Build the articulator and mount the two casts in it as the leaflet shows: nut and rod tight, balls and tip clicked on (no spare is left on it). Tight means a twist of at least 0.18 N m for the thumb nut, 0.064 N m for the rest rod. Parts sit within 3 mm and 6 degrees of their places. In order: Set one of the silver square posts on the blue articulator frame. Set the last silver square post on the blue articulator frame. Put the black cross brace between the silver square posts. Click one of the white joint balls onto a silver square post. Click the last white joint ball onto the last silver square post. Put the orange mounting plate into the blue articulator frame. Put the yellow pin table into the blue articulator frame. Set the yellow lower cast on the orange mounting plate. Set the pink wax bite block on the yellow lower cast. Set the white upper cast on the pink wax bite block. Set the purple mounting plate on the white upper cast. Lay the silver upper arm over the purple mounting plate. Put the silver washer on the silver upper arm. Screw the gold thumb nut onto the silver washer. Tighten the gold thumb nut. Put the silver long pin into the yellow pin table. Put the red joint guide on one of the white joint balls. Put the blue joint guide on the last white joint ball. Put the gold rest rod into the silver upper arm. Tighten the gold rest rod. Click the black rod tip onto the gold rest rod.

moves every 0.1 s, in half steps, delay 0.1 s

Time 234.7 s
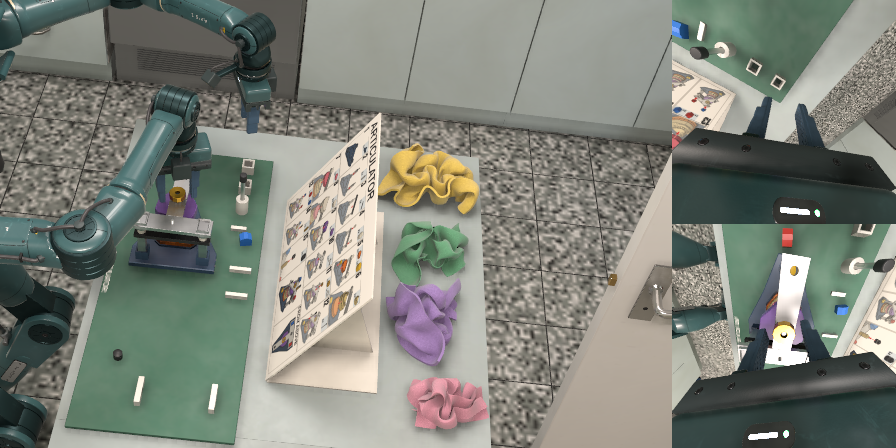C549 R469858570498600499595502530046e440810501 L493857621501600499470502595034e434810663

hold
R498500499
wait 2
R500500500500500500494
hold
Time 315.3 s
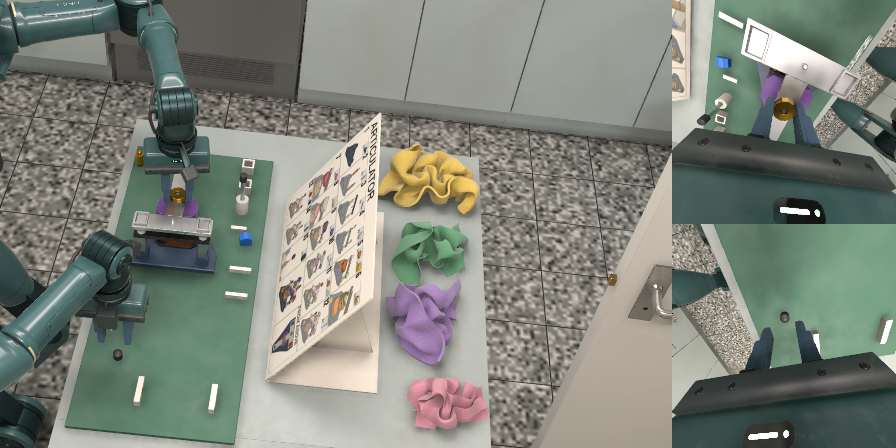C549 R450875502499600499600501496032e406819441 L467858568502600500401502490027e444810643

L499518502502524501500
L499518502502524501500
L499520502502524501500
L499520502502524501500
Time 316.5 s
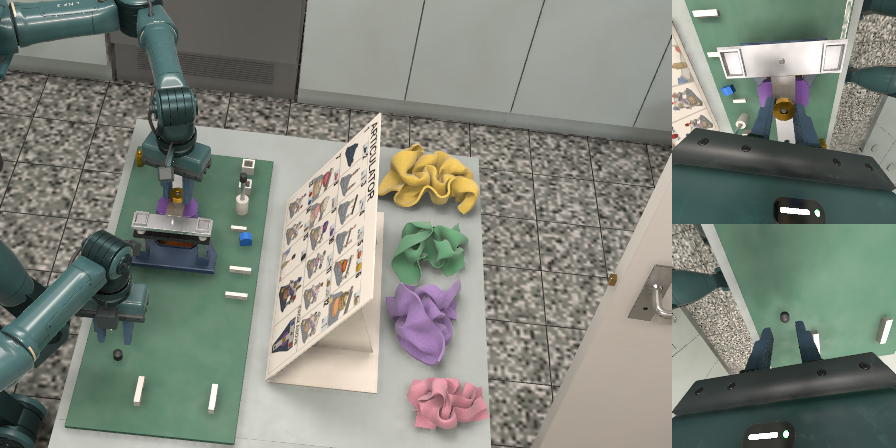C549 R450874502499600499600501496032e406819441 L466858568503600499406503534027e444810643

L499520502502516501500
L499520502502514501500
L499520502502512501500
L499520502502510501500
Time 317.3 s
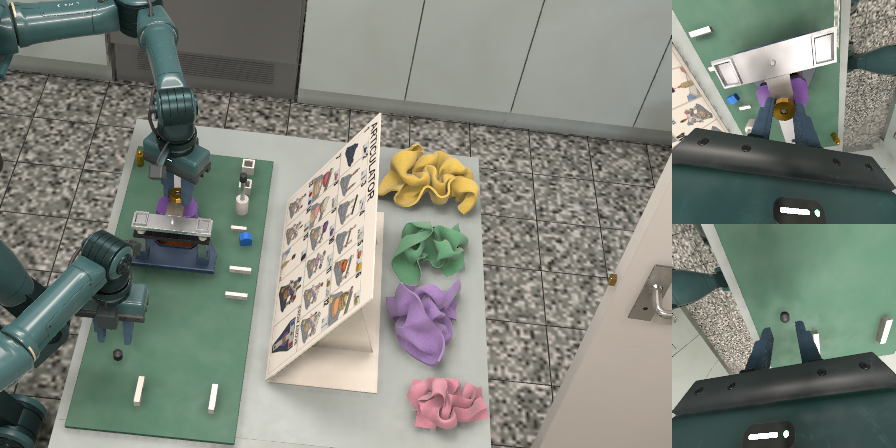C549 R450874502499600499600501496032e406819441 L465858568503600499413503549027e444810643

L499520502502506501500
hold
L499520502502504501500
L499520502502504501500
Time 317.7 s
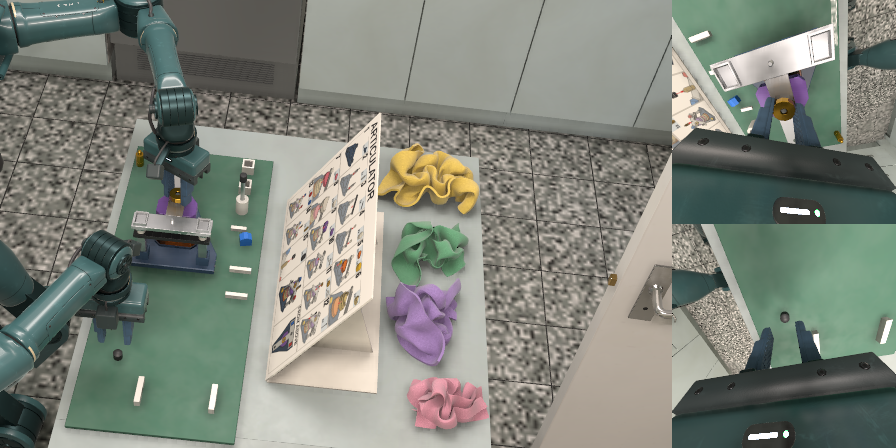C549 R450874502499600499600501496032e406819441 L465858568503600499415503553027e444810643

L499520502502504501500
L499520502502504501500
L499520502502504501500
L499520502502504501500
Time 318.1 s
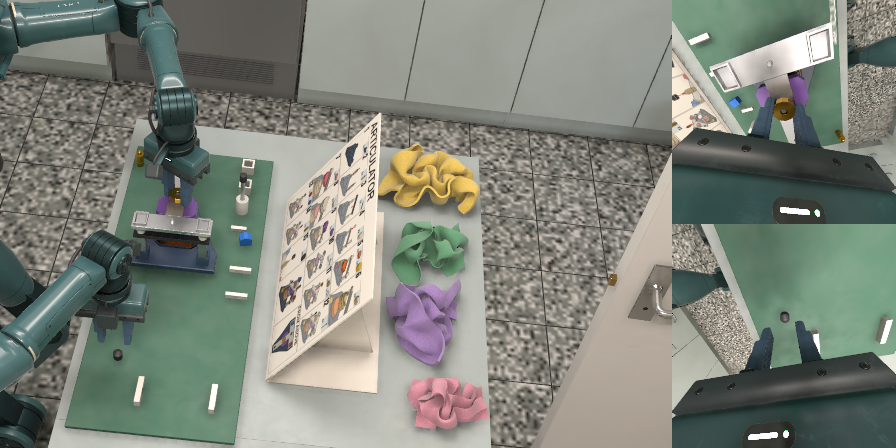C549 R450874502499600499600501496032e406819441 L465858568503600499416503554027e444810642

L499520502502504501500
L499518502502504501500
L499520502502504501500
L499520502502504501500
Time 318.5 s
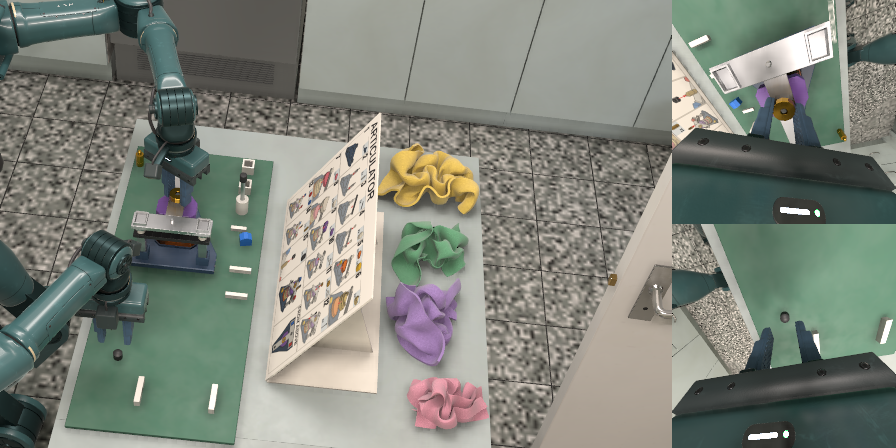C549 R450874502499600499600501496032e406819441 L465858568503600499417503556027e444810642

L499520502502504501500
L499520502502504501500
L499520502502504501500
L499520502502504501500
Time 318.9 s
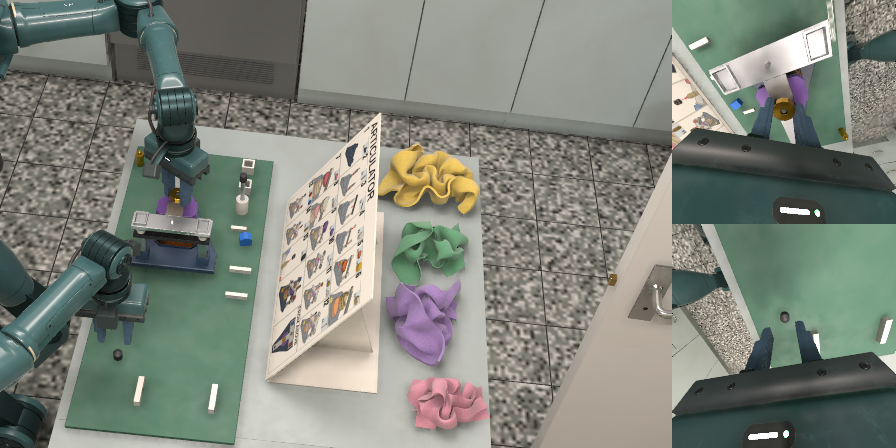C549 R450874502499600499600501496032e406819441 L465858568503600499419503558027e444810642

L499520502502504501500
L499520502502506501500
L499520502502508501500
L499518502502508501500
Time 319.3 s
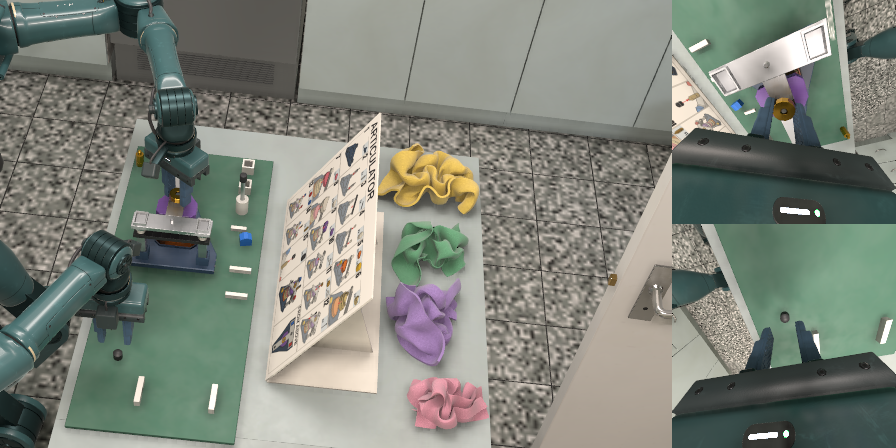C549 R450874502499600499600501496032e406819441 L465858568503600499421503561027e444810642

L499520502
hold
hold
hold
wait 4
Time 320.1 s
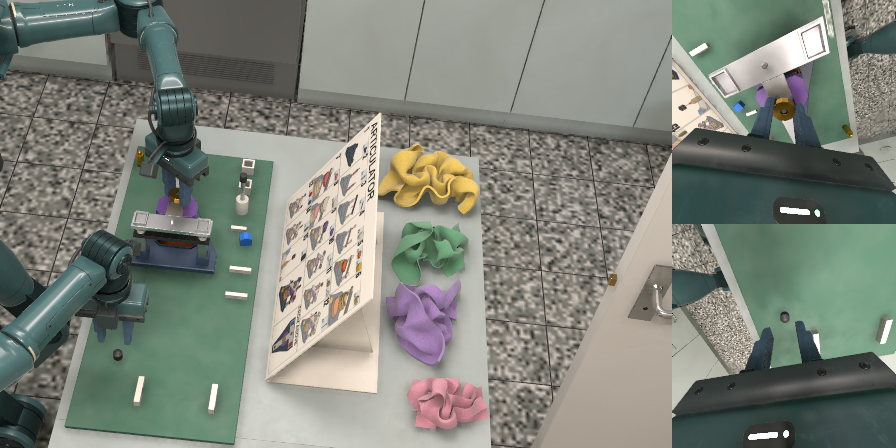C549 R450874502499600499600501496032e406819441 L465858568503600499422503563027e444810642

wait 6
L502502501500500500500
hold
hold
L500502500
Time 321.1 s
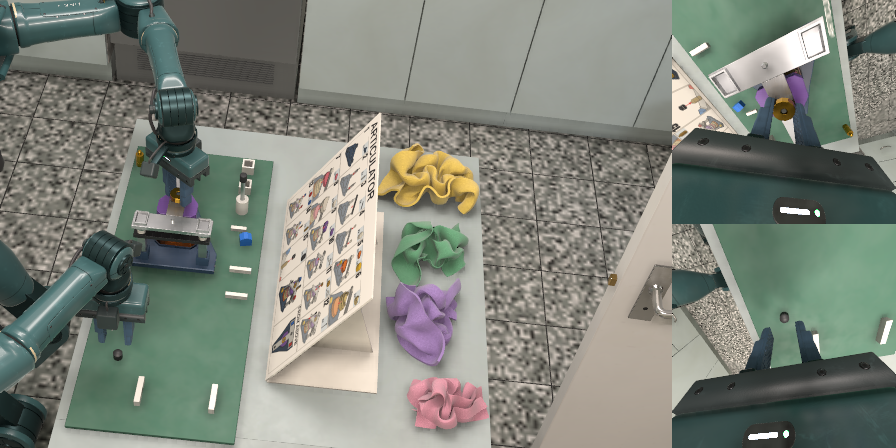C549 R450874502499600499600501496032e406819441 L465858568503600499422503563027e444810642

L500502500500500500515
L500502500500500500506
hold
hold
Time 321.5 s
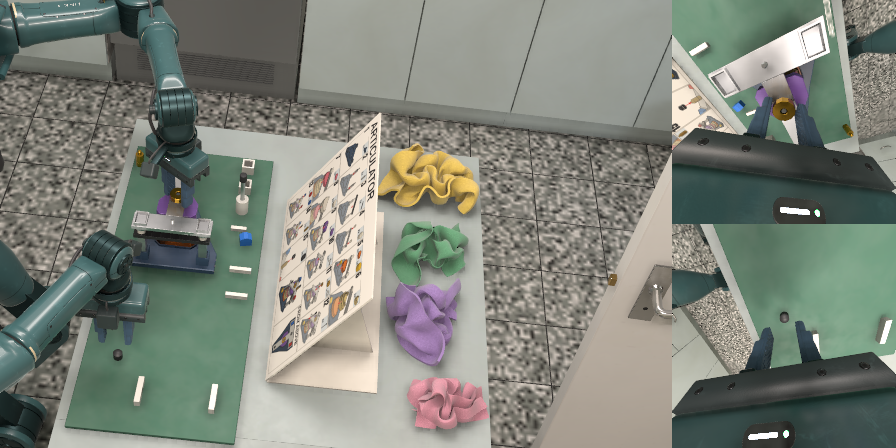C549 R450874502499600499600501496032e406819441 L465858568503600499422503563033e444810642

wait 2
L497508501501490503500
L496514503503480504500
L497510501503480504500
L497506501501484503500
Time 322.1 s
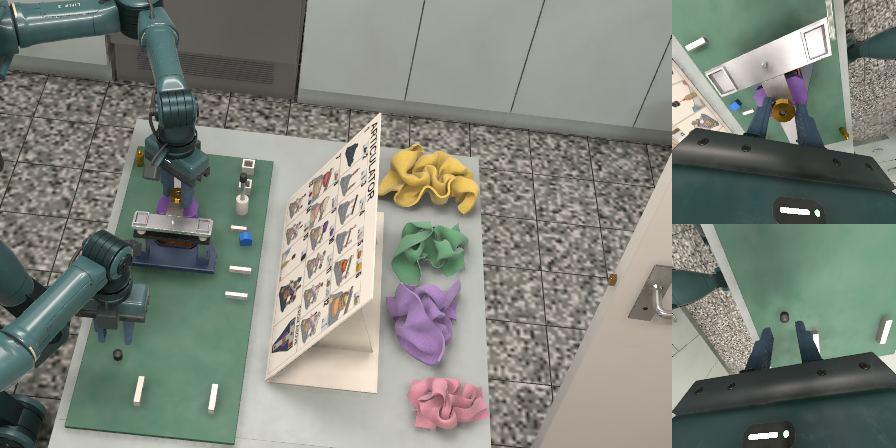C549 R450874502499600499600501496032e406819441 L465858568502600500417502556033e444811642

hold
hold
L499502502
L499498502
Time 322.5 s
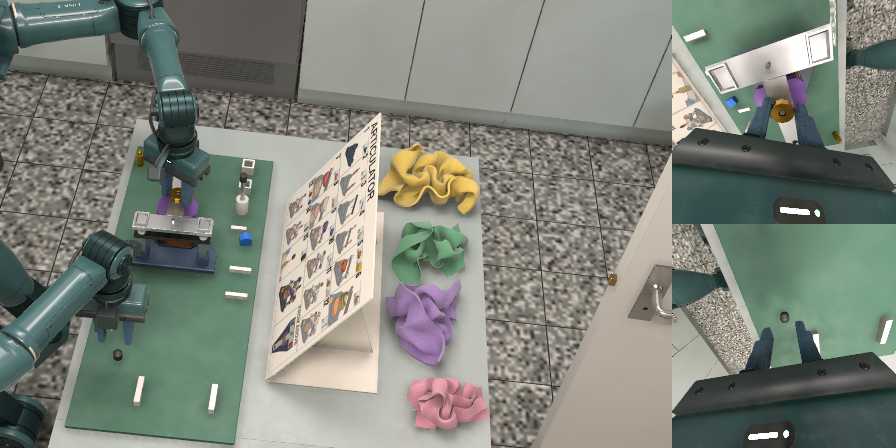C549 R450875502499600499600501496032e406819441 L465858568501600500414501551033e444811642

L501494503
L502492501
hold
hold
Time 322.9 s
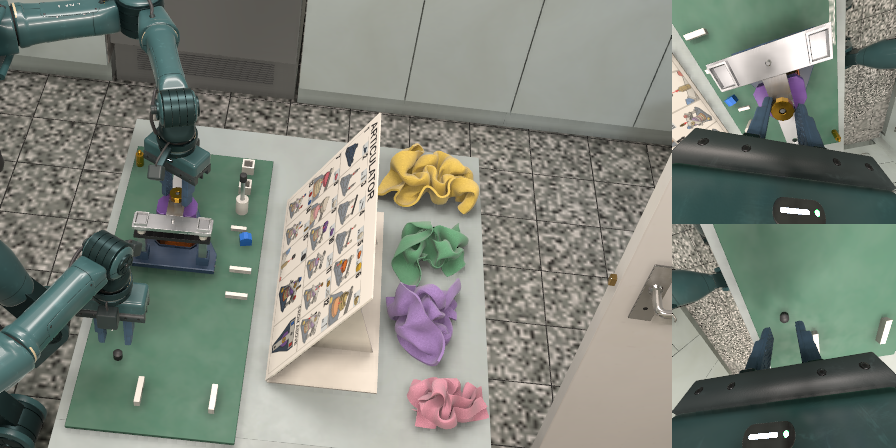C549 R450875502499600499600501496032e406819441 L465857569501600500414501551033e444810642

hold
L502498501500500500503
L503496499
L503496499500500500496
hold
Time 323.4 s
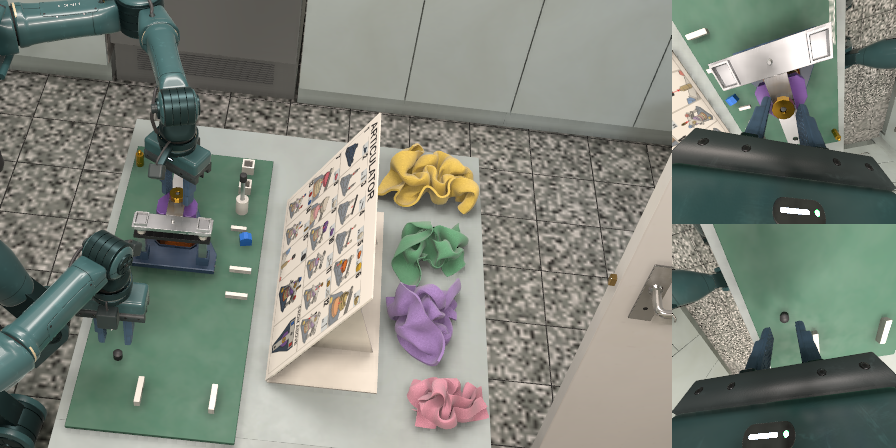C549 R450875502499600499600501496032e406819441 L465857568501600500414501551034e444810642

hold
hold
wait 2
L500502500500500500469
hold
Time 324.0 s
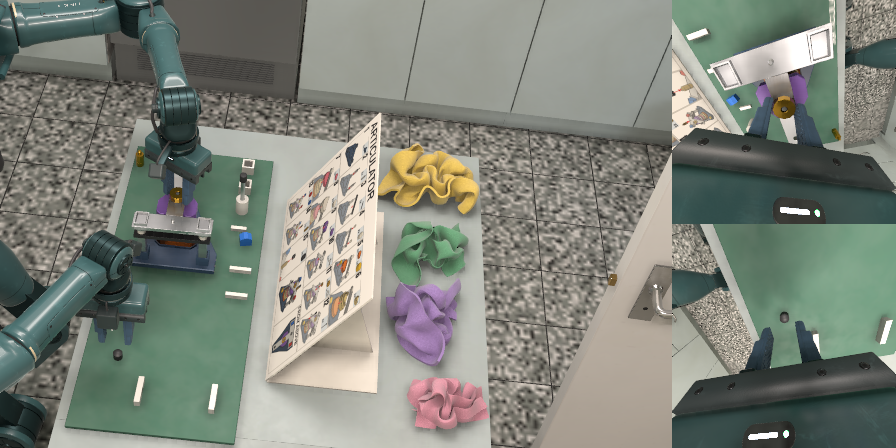C549 R450875502499600499600501496032e406819441 L466857568501600500414501551028e444810642

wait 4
L500504500
L500510500
L500512500
L500514500
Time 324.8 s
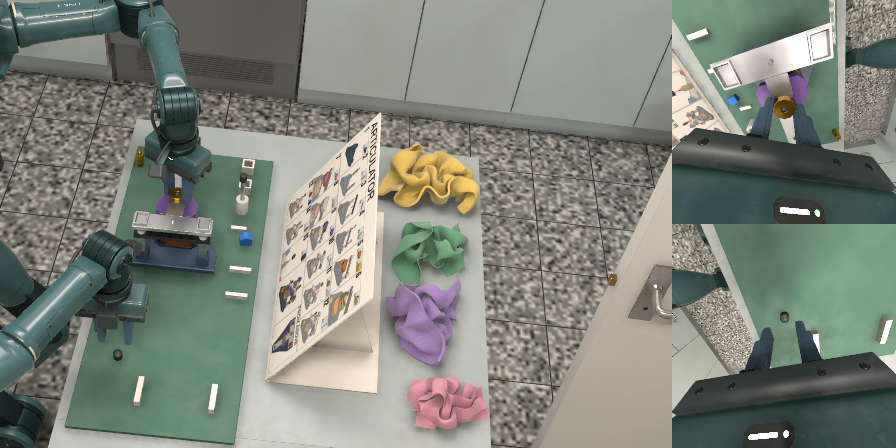C549 R450874502499600499600501496032e406819441 L466857568502600500414501552028e444810642

L500516500
hold
L500518500
hold
L500516500502502501500
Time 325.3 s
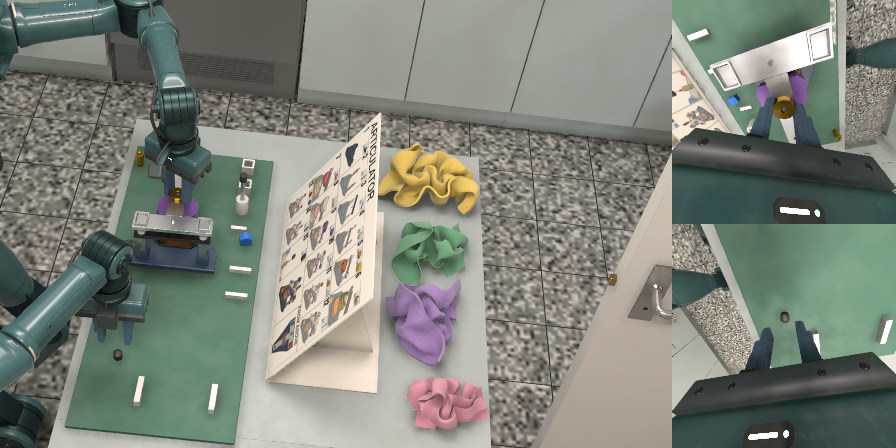C549 R450875502499600499600501496032e406819441 L466857568502600500414501552028e444810642

L500514500502508501500
L500516500502512501500
L500516500502510501500
L500516500502510501500
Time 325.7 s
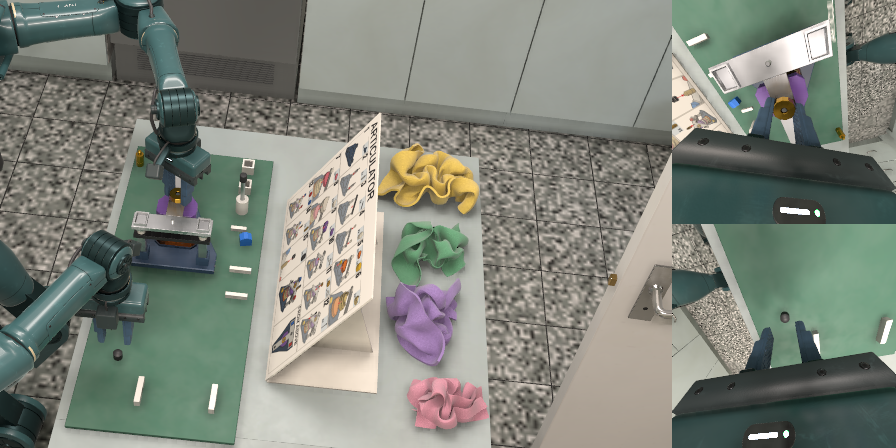C549 R450874502499600499600501496032e406819441 L465857568502600500418501557027e444810642

L500516500502510501500
L499518502502510501500
L499518502502510501500
L500516500502510501500
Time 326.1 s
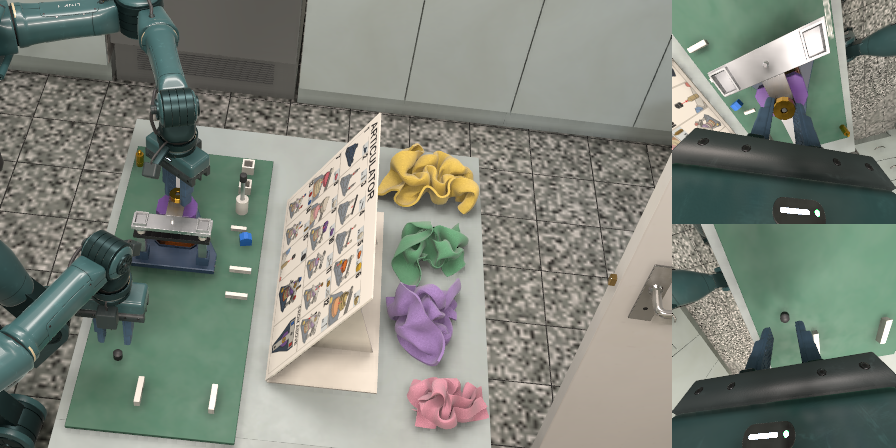C549 R450874502499600499600501496032e406819441 L465857569502600500422502562027e444810642

L500516500501512503500
L499518502501512503500
L499518502502510501500
L499516502502508501500
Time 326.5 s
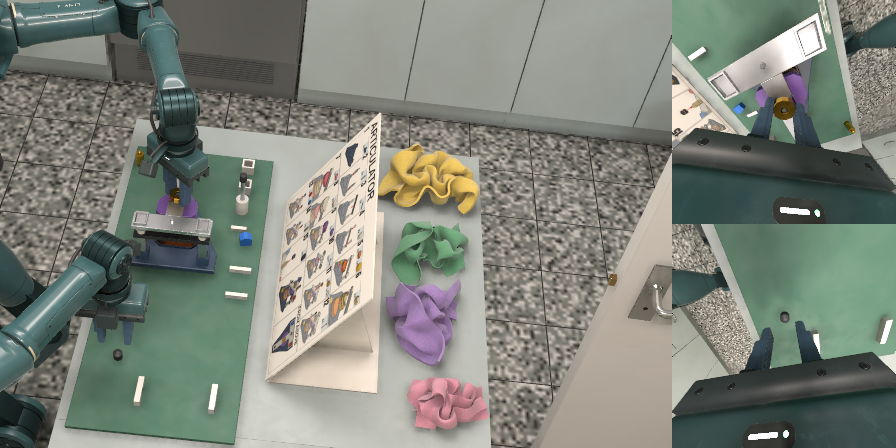C549 R450874502499600499600501496032e406819441 L465857569502600500426502568027e444810642

L500518500501506503500
L500518500501506503500
hold
L499516502502504501500
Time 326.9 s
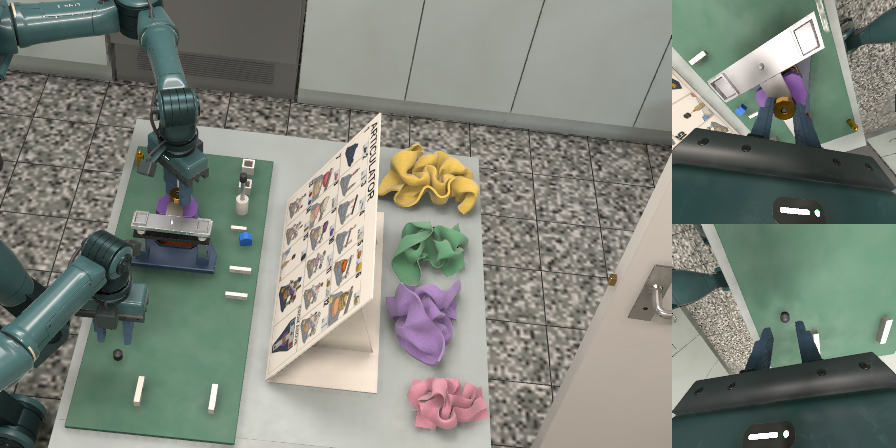C549 R450874502499600499600501496032e406819441 L465857569502600500429502570027e444810642

L499516502502504501500
L499518502501506503500
L499518502501508503500
L499518502502508501500
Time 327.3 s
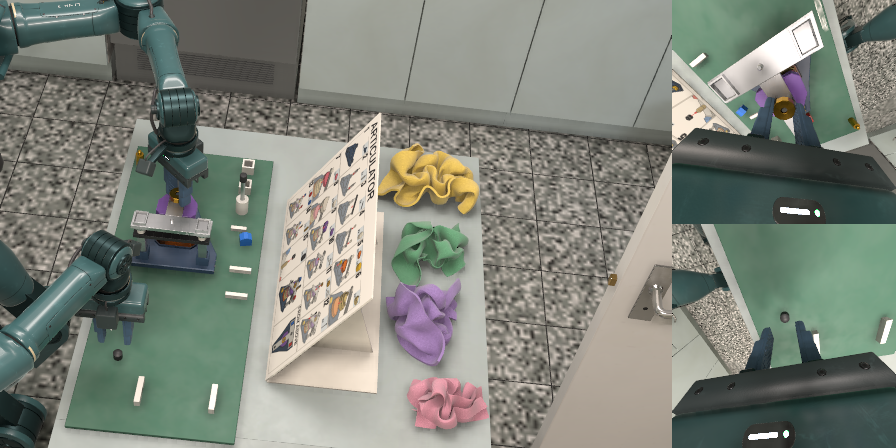C549 R450874502499600499600501496032e406819441 L465857569502600499431502572027e444810642

L500516500502508501500
hold
L499518502501504503500
L499518502501504503500
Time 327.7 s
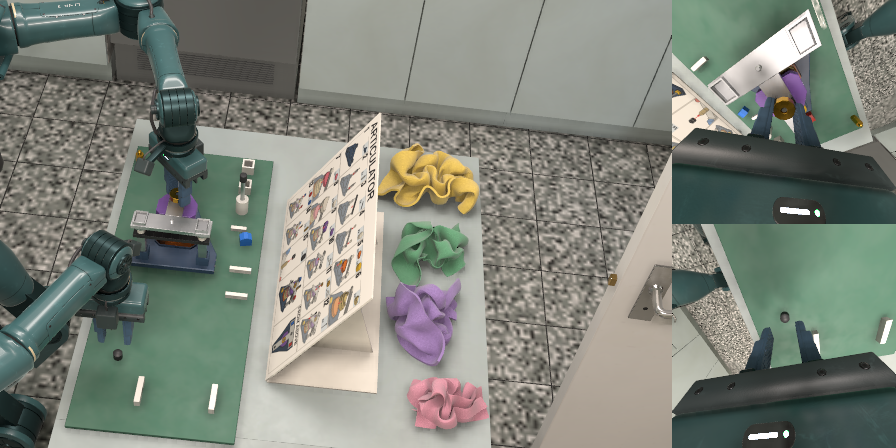C549 R450874502499600499600501496032e406819441 L465857569502600499433502575027e444811642

L499518502502506501500
hold
L499516502501504503500
L499516502501504503500
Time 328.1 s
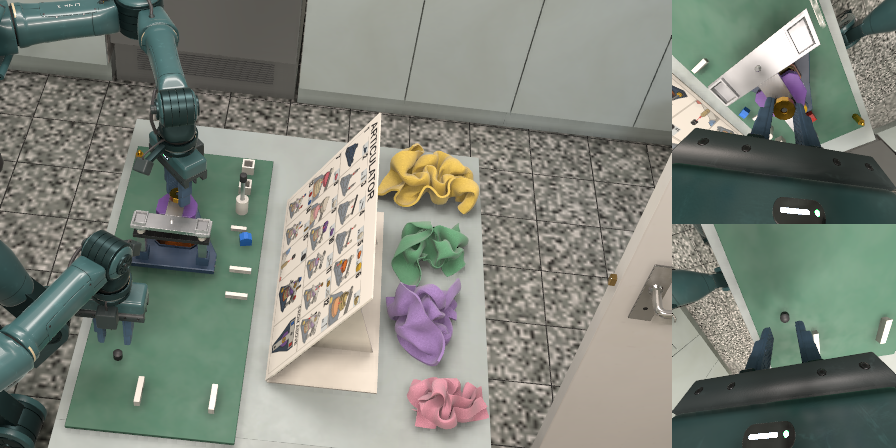C549 R450874502499600499600501496032e406819441 L465857569502600499435502576027e444811642

L499518502502506501500
hold
L499518502501504503500
L499518502501504503500
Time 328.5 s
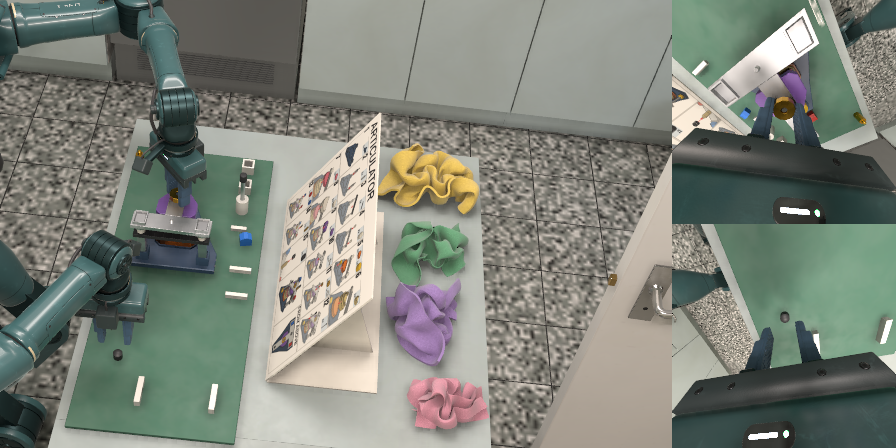C549 R450874502499600499600501496032e406819441 L465857569502600499437502578027e444811642

L499518502501506503500
hold
L497516501502504501500
L497518501502506501500
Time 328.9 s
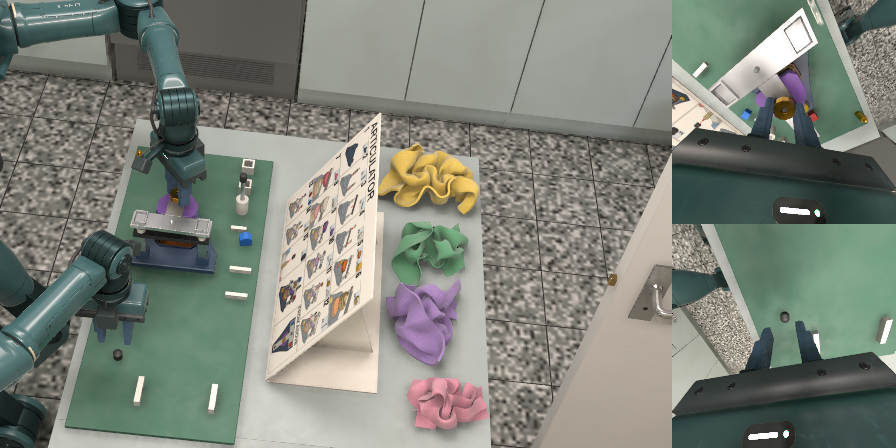C549 R450875502499600499600501496032e406819441 L465857569502600499439502579027e444811642

hold
L499518502501506503500
hold
L499516502501504503500
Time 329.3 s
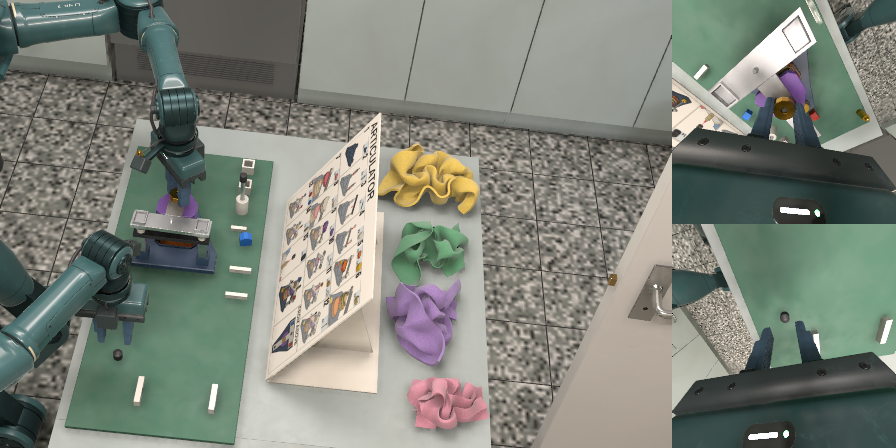C549 R450874502499600499600501496032e406819441 L465857569502600499441502580027e444811642

L502502501500500500500
hold
hold
L500502500
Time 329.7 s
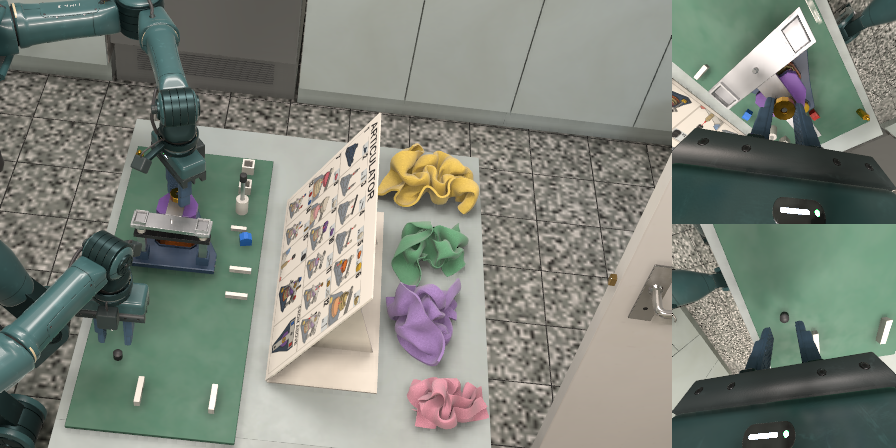C549 R450874502499600499600501496032e406819441 L465857569502600499441502580027e444810642

hold
L500502500500496500515
L500500500500492500506
L500500500500486500500
L498498499500480500500
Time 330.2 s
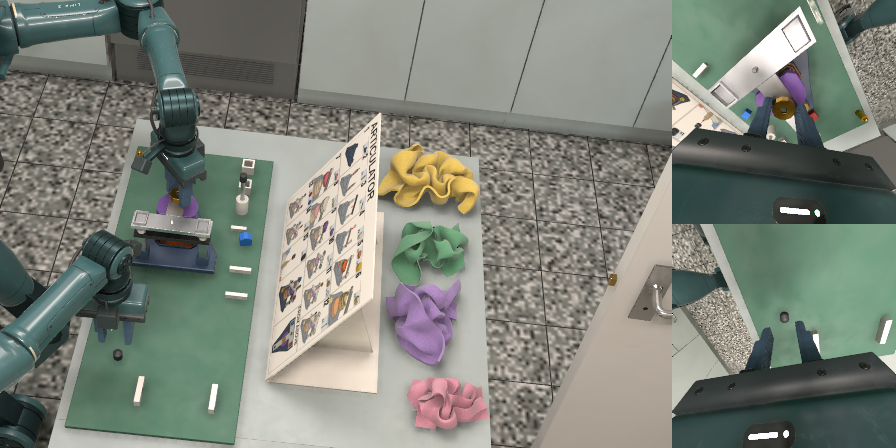C549 R450875502499600499600501496032e406819441 L465857569502600500437502578033e444810642

L498498499500480500500
L498498499500486500500
L500500500498492499500
L500500500
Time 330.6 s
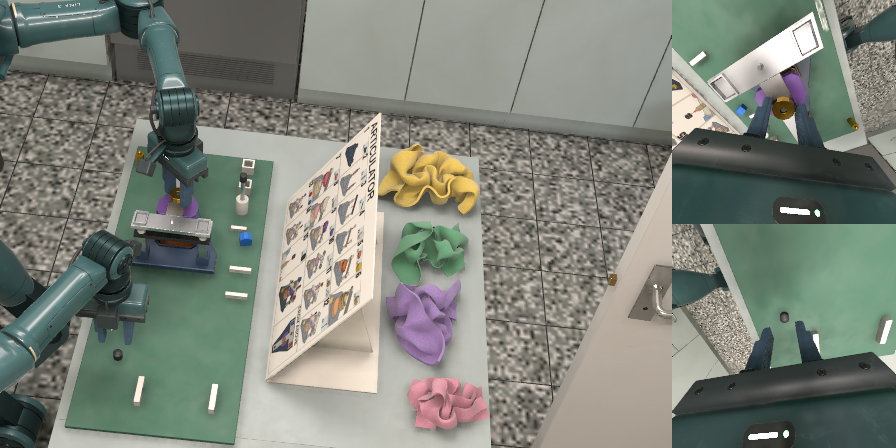C549 R450875502499600499600501496032e406819441 L465857569502600500428502570033e444810642

hold
hold
L500500500502502501503
hold
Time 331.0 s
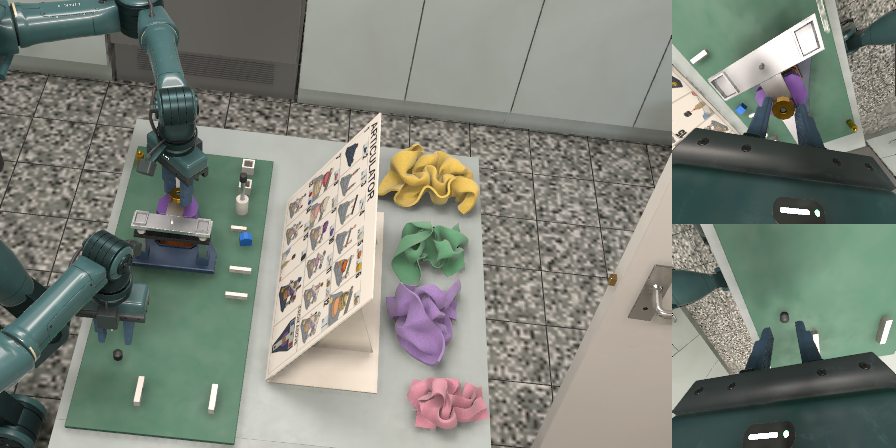C549 R450875502499600499600501496032e406819441 L465857569502600500428502569034e444810642

L501498498500502500500
L502500501500502500495
L500500500
hold
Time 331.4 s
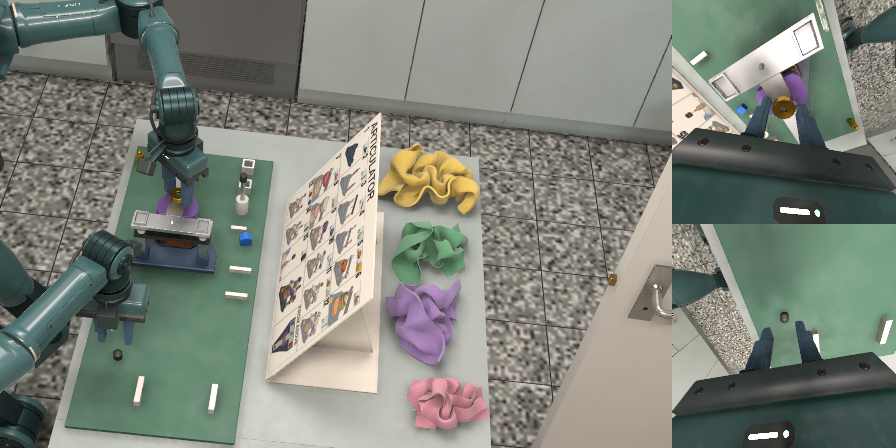C549 R450875502499600499600501496032e406819441 L465857569502600500429502570036e444810642

L500500500500500500505
hold
hold
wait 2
L500500500500500500469
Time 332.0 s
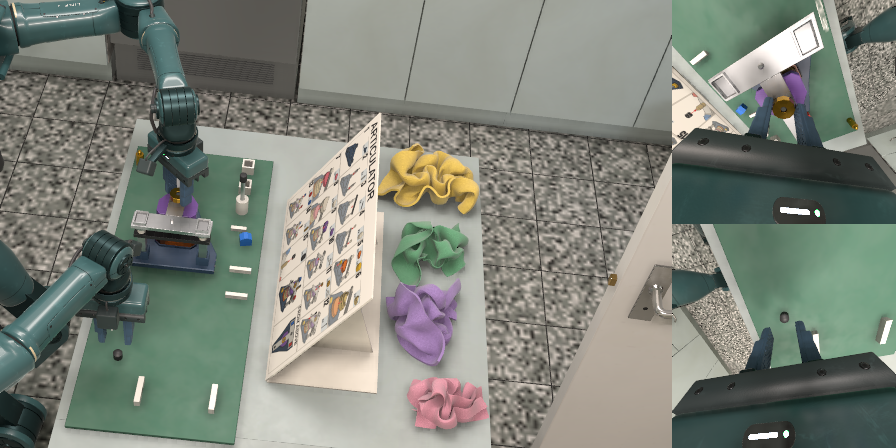C549 R450875502499600499600501496032e406819441 L465857569502600500429502570031e444810642

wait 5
L498502499
hold
L496502500
hold
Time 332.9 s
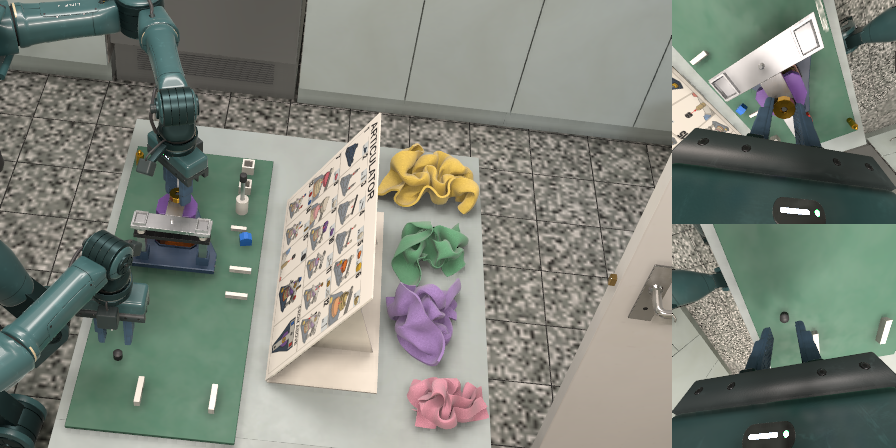C549 R450875502499600499600501496032e406819441 L465857569502600500429502570028e444810642

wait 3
L498506499
L500510500
L500514500
hold
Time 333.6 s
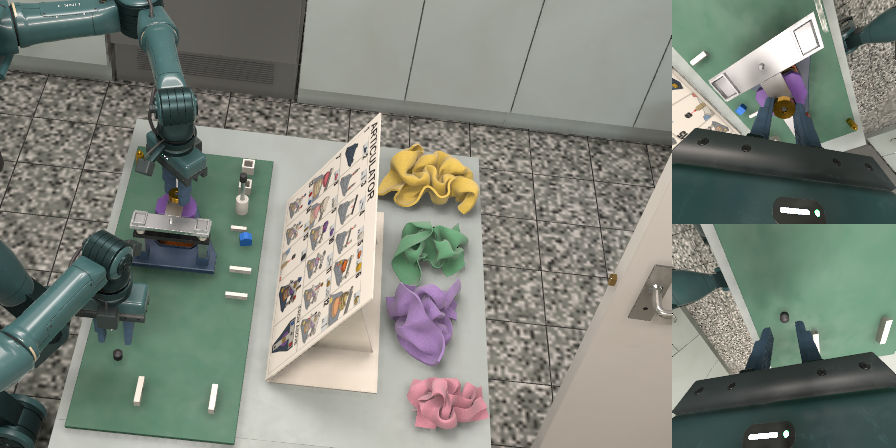C549 R450874502499600499600501496032e406819441 L465857569502600500429502570028e444810642

L500516500
hold
hold
L499516502
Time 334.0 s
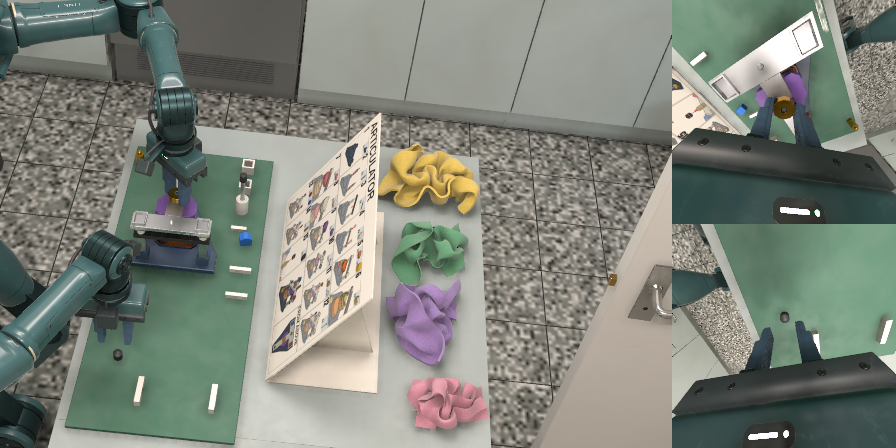C549 R450875502499600499600501496032e406819441 L465857569503600500429502570028e444810642

hold
L500518500499504502500
L500516500499508502500
L499516502502510501500
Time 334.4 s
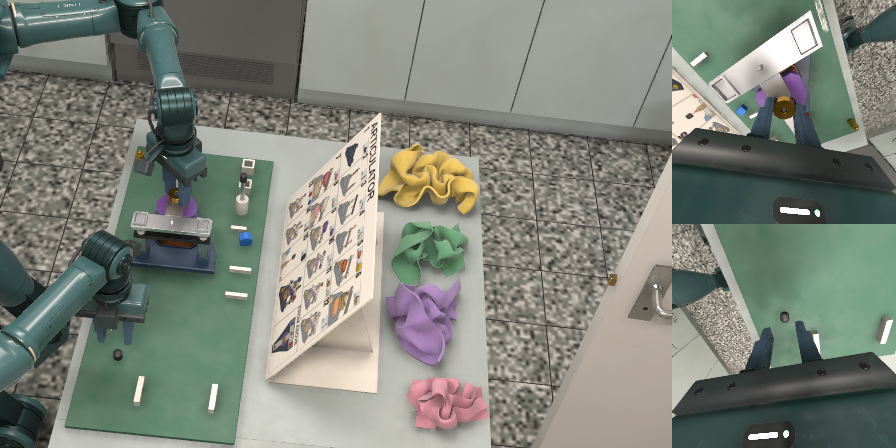C549 R450875502499600499600501496032e406819441 L465857569503600499431503572028e444811642

L499514502502508501500
L499514502502508501500
L499516502500508500500
L500516500500510500500
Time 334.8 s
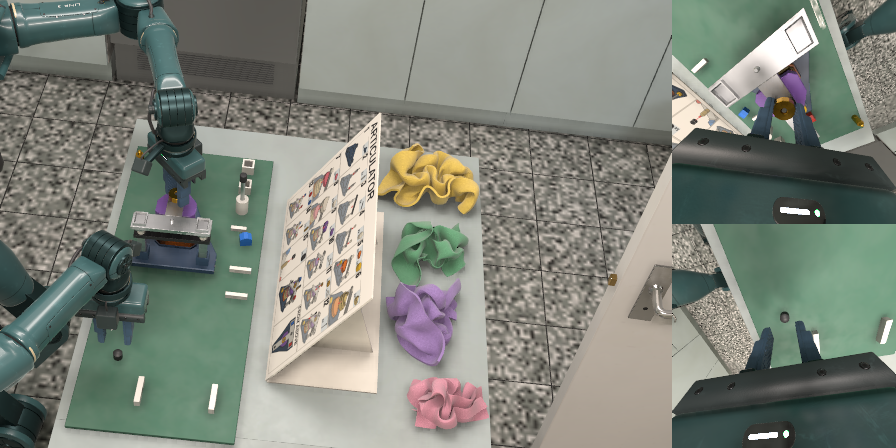C549 R450875502499600499600501496032e406819441 L464858569503600499435503576027e444811642

L500516500501512503500
L499516502501512503500
L499516502502510501500
hold
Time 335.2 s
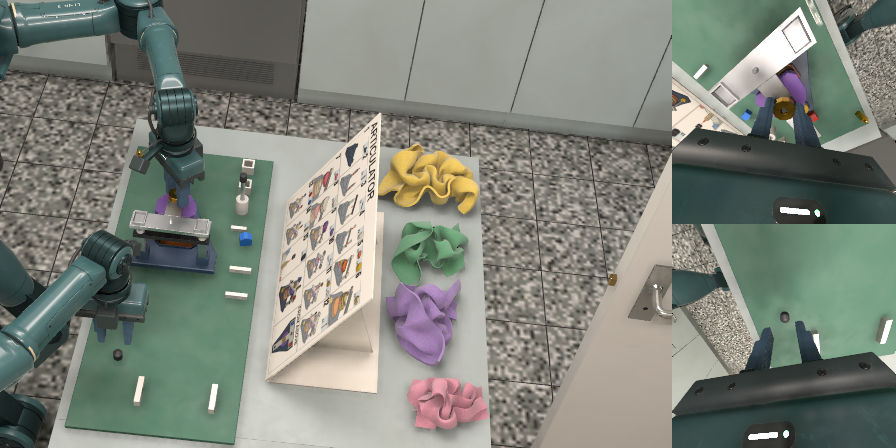C549 R450875502499600499600501496032e406819441 L464858569503600499440503580027e444811642

L499518502502506501500
hold
L499516502501506503500
L500516500501506503500
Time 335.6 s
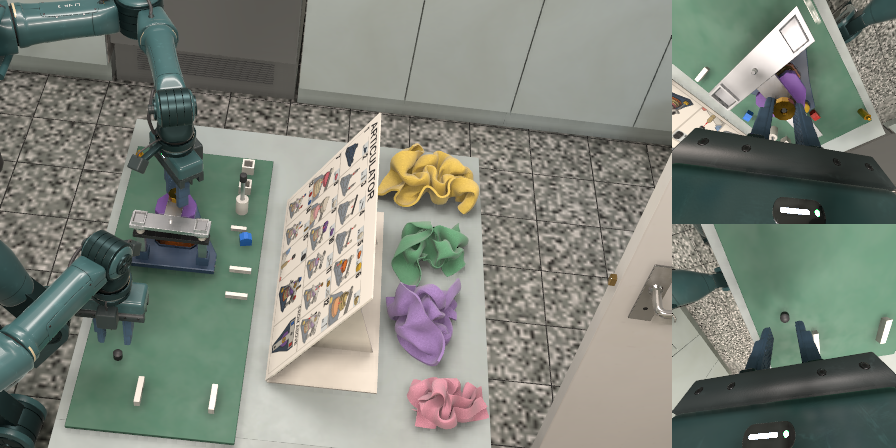C549 R450875502499600499600501496032e406819441 L464858569503600499443503582027e444811642

hold
L499516502502506501500
hold
L499518502499506502500
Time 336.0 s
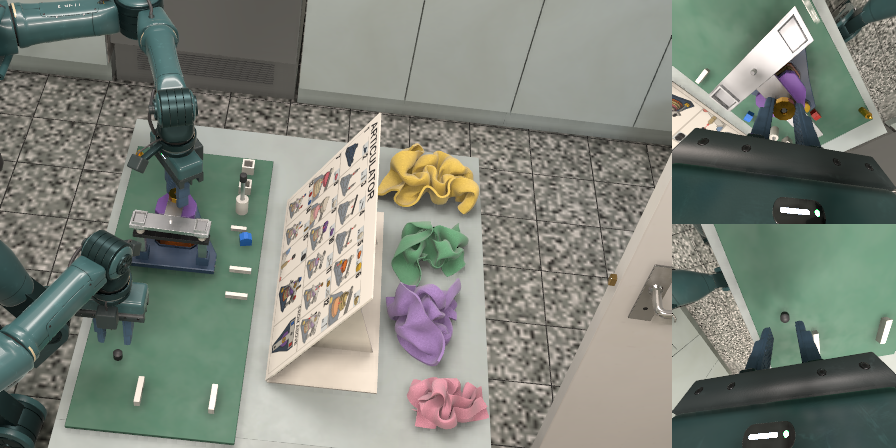C549 R450875502499600499600501496032e406819441 L464858569503600499445503583027e444811642

hold
L499516502502506501500
L499516502502506501500
L499516502502506501500
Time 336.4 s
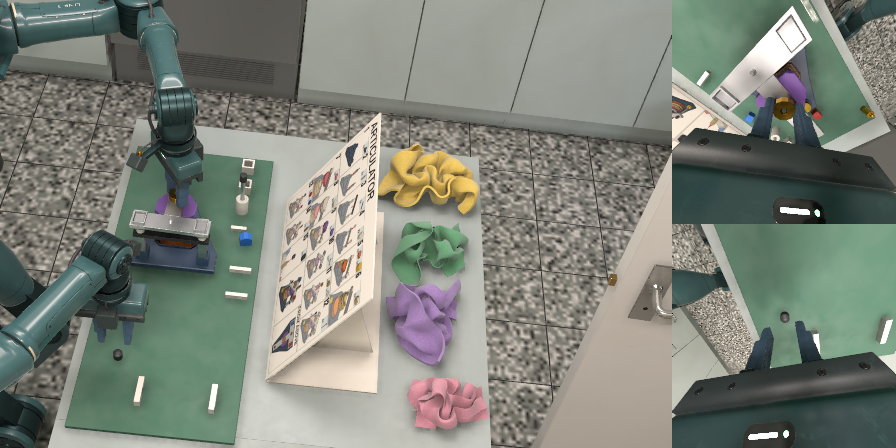C549 R450875502499600499600501496032e406819441 L464858569503600498447503585027e444811642

hold
L502500501500498500500
hold
hold
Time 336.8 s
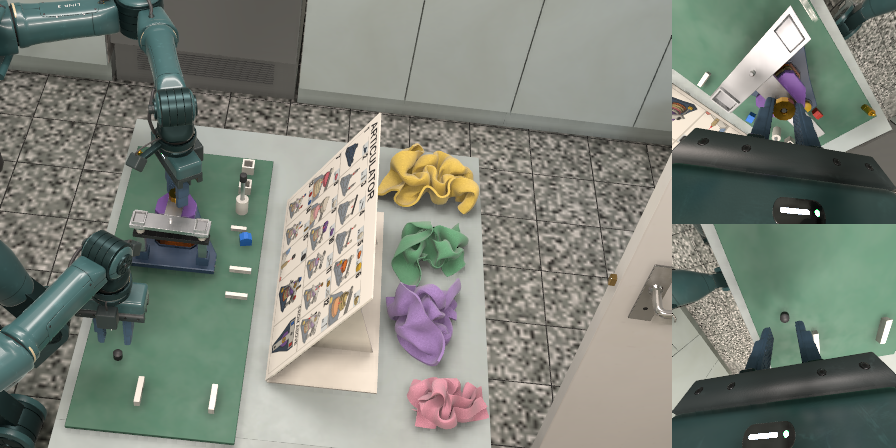C549 R450875502499600499600501496032e406819441 L464858569503600499447503584027e444811642

L500502500
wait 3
L500502500500498500500
L500502500500496500500
L500502500499496502500
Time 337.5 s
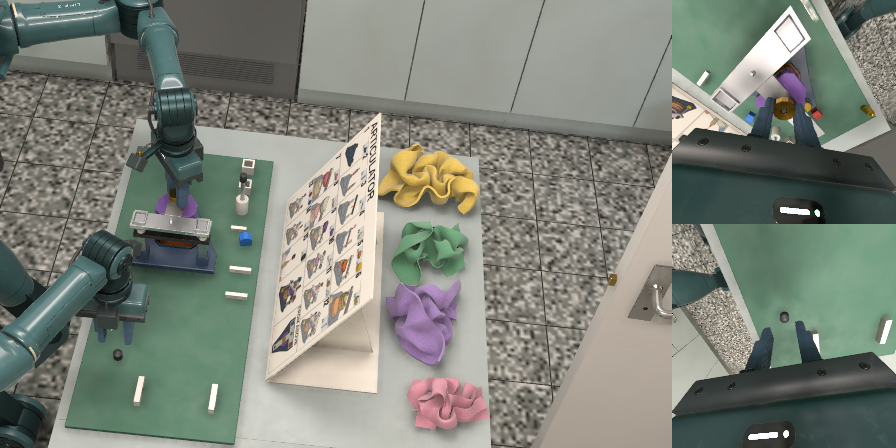C549 R450875502499600499600501496032e406819441 L464858569503600499446503584027e444811642

L499502502499496502500
L499502502498496499500
hold
hold
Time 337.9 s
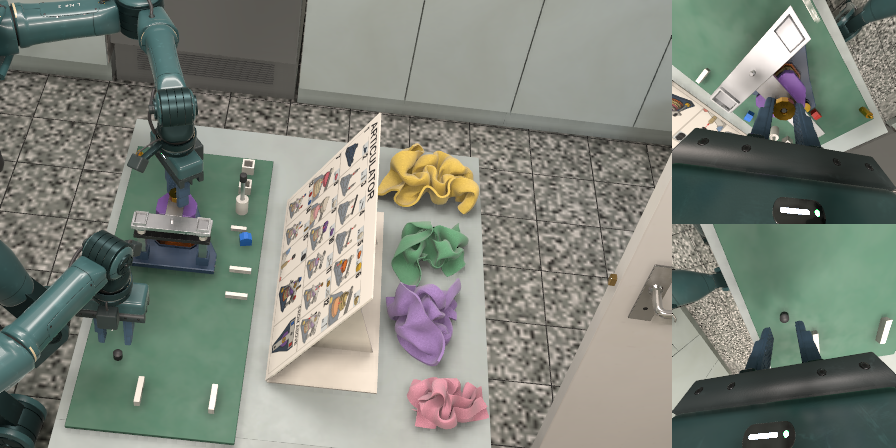C549 R450875502499600499600501496032e406819441 L464858569503600498444503582027e444811643

L500502500
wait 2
L500502500499500502515
L500502500499500502509
hold
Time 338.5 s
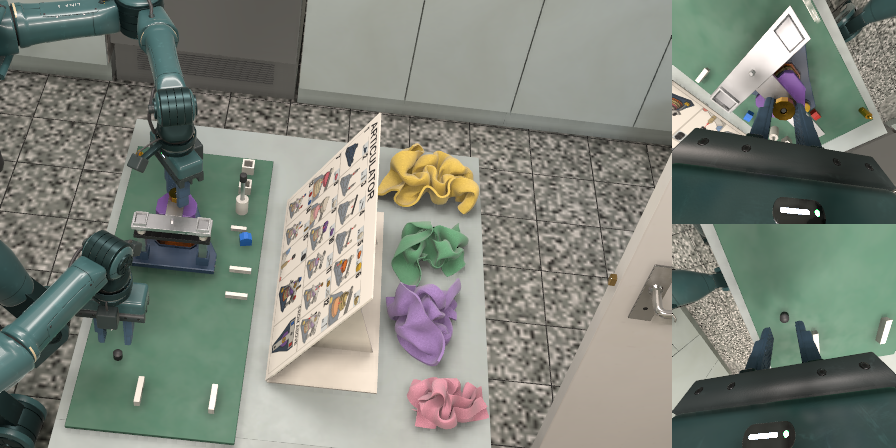C549 R450875502499600499600501496032e406819441 L464858569503600498444503582036e444811643

hold
L500498500
hold
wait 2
L502480501
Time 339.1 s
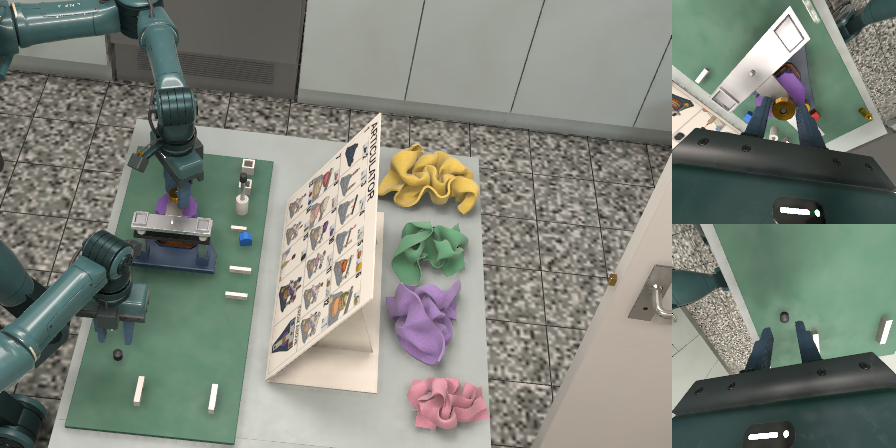C549 R450875502499600499600501496032e406819441 L464858569503600498443503582036e444811643

L504464504500498500496
L521466515500490500500
L539478529502478501500
L553490537500472500500
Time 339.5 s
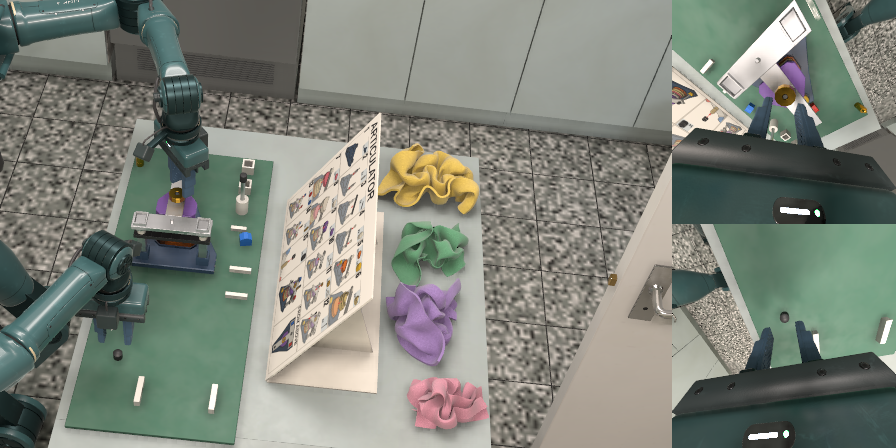C549 R450875502499600499600501496032e406819441 L469851572502600499437503578032e443808643

L561500539500470500500
L563504540500468500500
L560506541502466501500
L556504541502468501500
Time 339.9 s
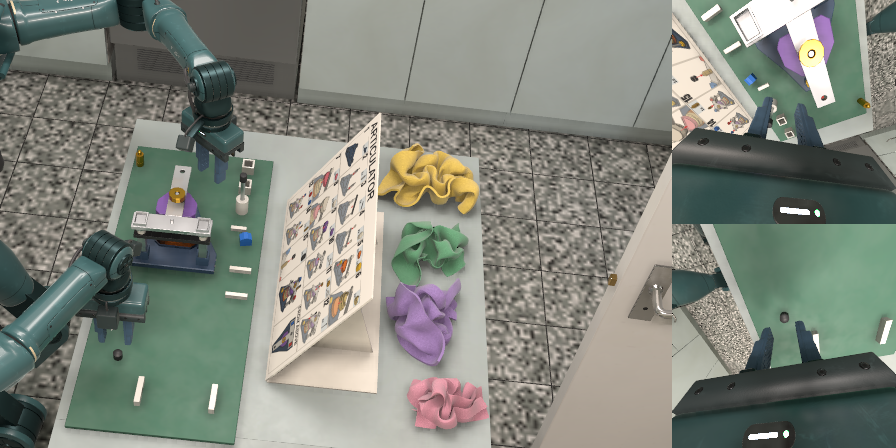C549 R450875502499600499600501496032e406819441 L483851581502600499420502560032e443808645

L554504540500470500500
L545516531501472498500
L532530521501476498500
L517532511500484500500
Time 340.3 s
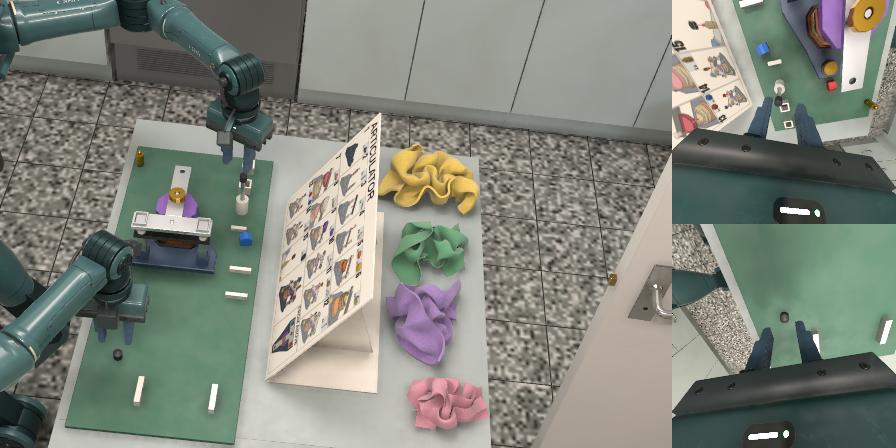C549 R450875502499600499600501496032e406819441 L493855587502600500409502542032e443809644

L508526506500490500500
L504516502
hold
hold
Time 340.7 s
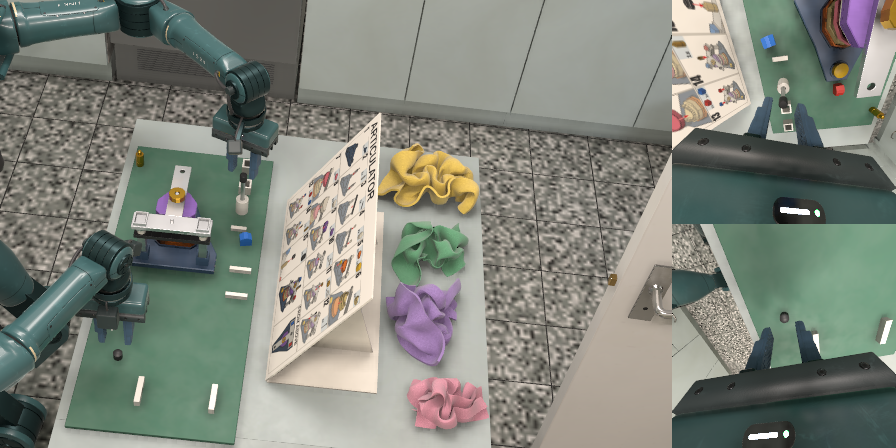C549 R450875502499600499600501496032e406819441 L494859588502600500408502538032e443811644

L500500500
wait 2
L500502500500500500494
L500506500
L502510501
L502510501
